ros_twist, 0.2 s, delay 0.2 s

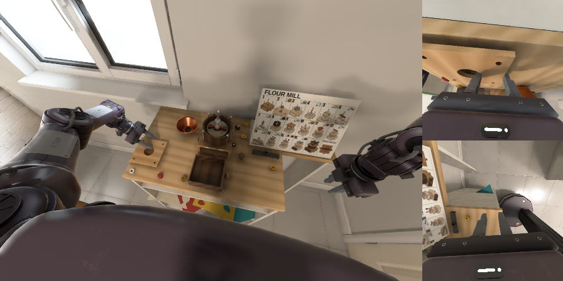R 365 -339 213, 0 0 -100, -99 -17 0, 26. L 495 423 28, 1 -66 -75, 100 2 0, 49. Base. Head 12 56. Camera 125 16 719, 54 12 -83, 22 -98 0

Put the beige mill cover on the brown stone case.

right_twist: {linear: {x: 0.000, y: 0.000, z: 0.000}, angular: {x: 0.00, y: 0.00, z: 0.00}}
right_gripper: {position: 0.026}
left_twist: {linear: {x: -0.001, y: 0.001, z: 0.068}, angular: {x: 0.00, y: 0.00, z: 0.00}}
left_gripper: {position: 0.037}
cmd_vel: {linear: {x: 0.000, y: 0.000}, angular: {z: 0.00}}
head: {pan: 0.00, tilt: 0.00}
